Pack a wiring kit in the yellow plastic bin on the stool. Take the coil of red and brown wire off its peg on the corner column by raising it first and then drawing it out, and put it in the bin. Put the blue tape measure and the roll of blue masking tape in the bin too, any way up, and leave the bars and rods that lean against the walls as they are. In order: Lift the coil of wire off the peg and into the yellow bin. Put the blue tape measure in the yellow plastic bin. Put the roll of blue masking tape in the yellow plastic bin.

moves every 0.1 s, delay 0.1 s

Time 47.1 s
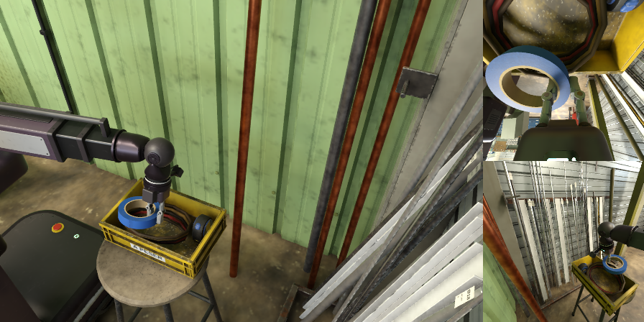C543 R445709421485595474591503459017e427662437

R515497517494501501500
R510497511496500501500
R506498506498500500500
hold
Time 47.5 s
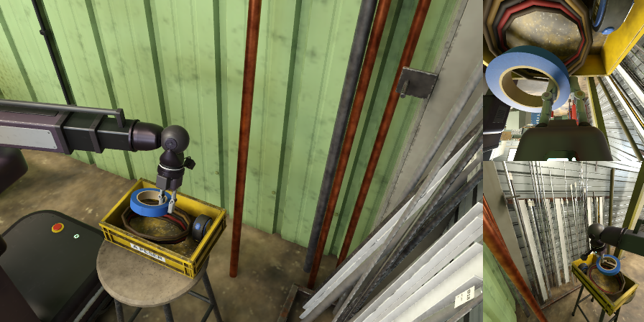C543 R451708428483593466591501458017e435662447

R500500501500500500500
hold
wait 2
R501502500
R501508500e501508501
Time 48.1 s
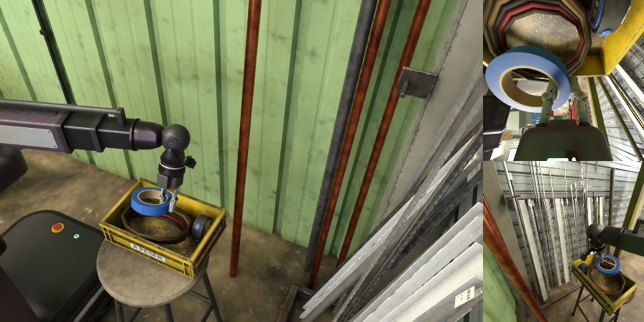C543 R451707428483593466591501458017e435662448

R500515500e500516501
R499522500e499520500
R500527500e499522498
R500528501e499522498
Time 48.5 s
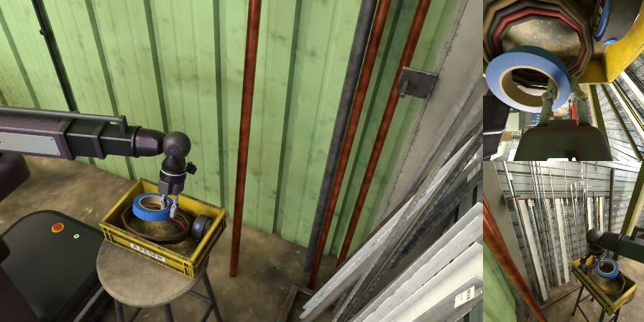C543 R451715428483593467591501458017e435668447

R500527501e500522500
R500527500e500522500
R500527500e500522500
R500525500e500522500
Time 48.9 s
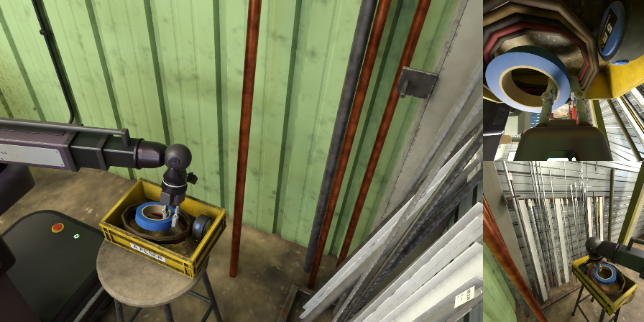C543 R451725428484593467591501458017e435678447

R500520500e501522502
R500512500e501514502
hold
hold
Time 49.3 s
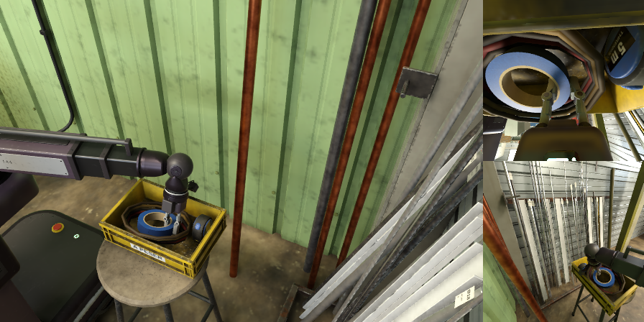C543 R451732428483593466591501458017e435687448

hold
hold
R500500500500500500527
hold
hold
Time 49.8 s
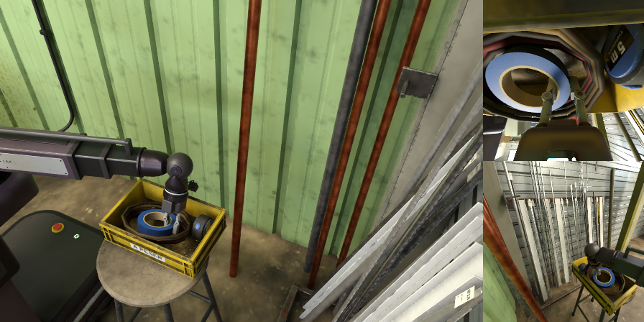C543 R451732428483593466591501458017e435686448

hold
hold
hold
hold
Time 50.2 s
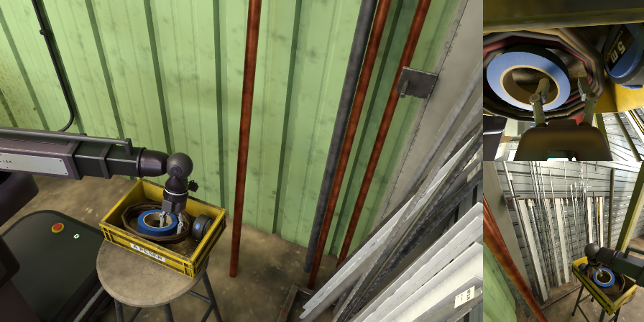C543 R451732428483593466591501458044e435686448

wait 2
R500496500e500496500
R500489500e500490500
R500482501e501482501
R500476501e501479502
